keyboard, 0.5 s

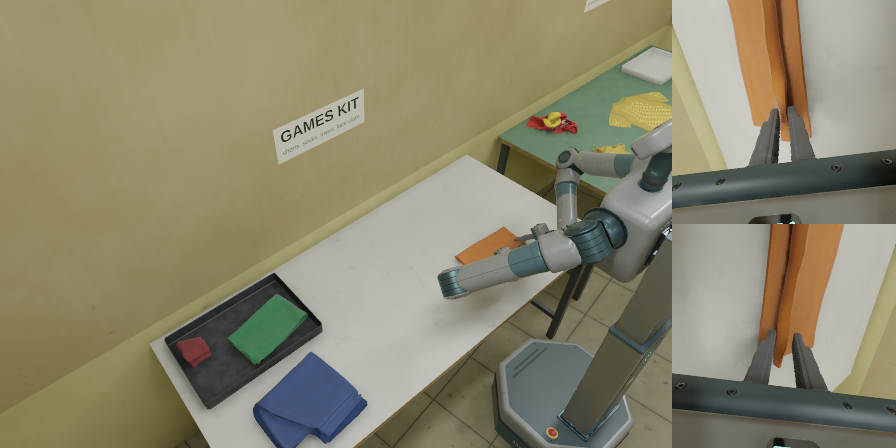R 693 1592 1475, -41 71 57, -41 -71 58, 25. L 520 1592 1355, -41 71 58, 40 71 -58, 13. Base. Camera 1625, -4 70 72, 100 6 0

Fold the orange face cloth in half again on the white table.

R> r9 z5 L> a1 r9 w1 z17
